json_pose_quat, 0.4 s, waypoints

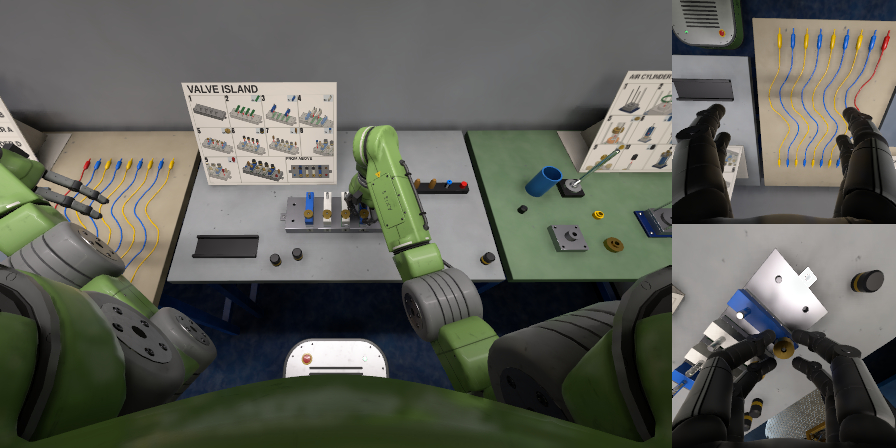R 486 -77 88, 0 0 -100, -68 -74 0, 17, tips 19 -16 147, 18 17 147, -18 17 147, -18 -17 147. L 402 576 252, 0 0 -100, 0 100 0, 126, tips 18 74 147, 18 -74 147, -18 -74 147, -18 74 147. Base. Head 0 62. Camera 98 2 751, 47 0 -88, 0 -100 0
{"right": {"position": [0.486, -0.077, 0.088], "rotation": [0.001, 0.931, -0.364, 0.002], "gripper": 0.017, "thumb": [0.019, -0.016, 0.147], "index": [0.018, 0.017, 0.147], "middle": [-0.018, 0.017, 0.147], "ring": [-0.018, -0.017, 0.147]}, "left": {"position": [0.402, 0.576, 0.252], "rotation": [0.001, 0.000, -1.000, 0.000], "gripper": 0.126, "thumb": [0.018, 0.074, 0.147], "index": [0.018, -0.074, 0.147], "middle": [-0.018, -0.074, 0.147], "ring": [-0.018, 0.074, 0.147]}, "base": [0.000, 0.000, 0.000], "head": [0.001, 1.082]}

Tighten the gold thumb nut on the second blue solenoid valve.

{"right": {"rotation": [0.002, 0.997, 0.073, 0.001], "ring": [-0.018, -0.018, 0.147]}, "head": [0.000, 1.081]}
